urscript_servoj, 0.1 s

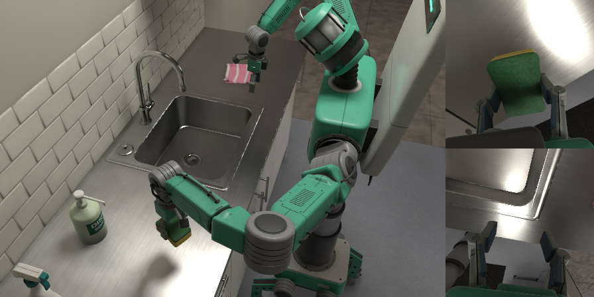R joints 151 31 24 127 -54 -49 52, 388 -269 153, 0 0 -100, -1 -100 0, 70. L joints 143 70 33 111 -78 -79 4, 430 484 131, 0 1 -100, -46 -89 -1, 56. Torso joints 369. Base. Camera 65 1112 1124, 23 -69 -69, -95 -31 -1
servoj([2.6398, 0.5361, 0.4271, 2.2163, -0.9380, -0.8567, 0.9099]) # right
rq_move(100) # right
servoj([2.4886, 1.2222, 0.5815, 1.9307, -1.3582, -1.3816, 0.0633]) # left
rq_move(132) # left
set_torso([0.369])
set_base([0.000, 0.000, 0.0000])

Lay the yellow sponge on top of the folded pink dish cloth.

servoj([2.4536, 1.1120, 0.6011, 1.9948, -1.3075, -1.3004, 0.2752]) # left
rq_move(153) # left
set_base([0.000, 0.000, -0.0003])
